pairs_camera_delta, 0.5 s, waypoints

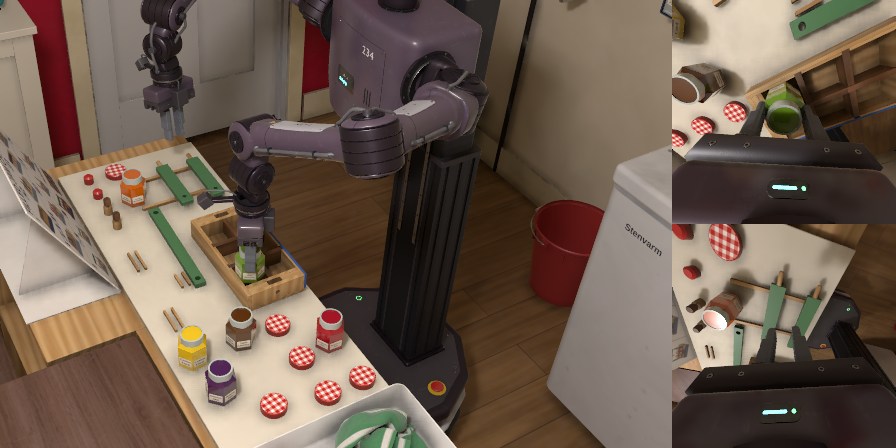R -367 -208 1996, 3 86 51, 61 -42 67, 22. L -168 63 1741, -7 76 64, -3 -64 76, 50. Base. Camera 1280, 7 -77 -64

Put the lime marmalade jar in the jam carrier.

R: position x=+0 y=+0 z=+0 | L: position x=-1 y=+20 z=+17 rotation rx=-0.3 ry=-0.2 rz=+0.2 grip=-10 | base forward=+0 left=+0 turn_left=+0.0
